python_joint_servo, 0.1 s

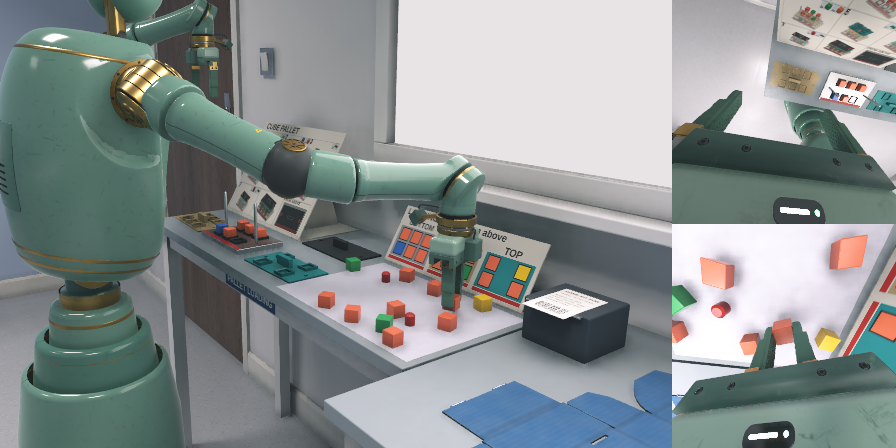R joints 52 62 -34 55 101 -104 -97, 481 -617 36, 0 1 -100, 92 38 1, 24. L joints 138 64 -100 111 164 -135 99, 425 324 358, 0 0 -100, 0 -100 0, 110. Torso joints 254. Base. Camera -283 -1366 441, 55 80 -25, 83 -56 0
right.servo_j([0.906, 1.085, -0.598, 0.963, 1.755, -1.809, -1.691])
right.gripper.move(0.024)
left.servo_j([2.410, 1.123, -1.739, 1.933, 2.860, -2.356, 1.725])
left.gripper.move(0.110)
torso.move(0.254)
base.move(0.000, 0.000, 0.000)

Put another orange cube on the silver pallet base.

right.servo_j([0.957, 1.141, -0.593, 1.043, 1.842, -1.943, -1.596])
right.gripper.move(0.016)
